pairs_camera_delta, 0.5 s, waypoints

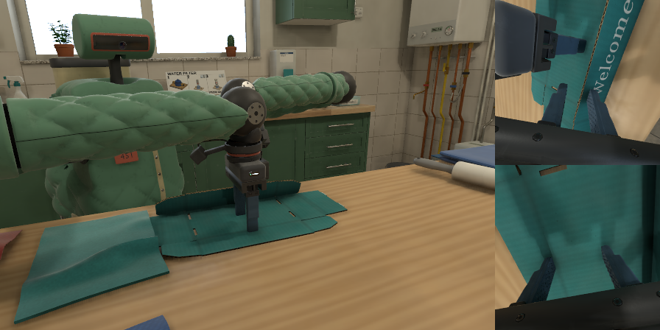R -3 103 633, 3 96 29, -32 -26 91, 65. L 23 33 709, 21 94 -26, -25 31 92, 29. Base. Camera 295, -3 -96 -29

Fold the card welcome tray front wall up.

R: position x=-1 y=+11 z=+5 rotation rx=-0.1 ry=-0.3 rz=+0.1 grip=+1 | L: position x=+6 y=+18 z=-12 rotation rx=-5.5 ry=+0.6 rz=-1.4 grip=-1 | base forward=+0 left=+0 turn_left=+0.0
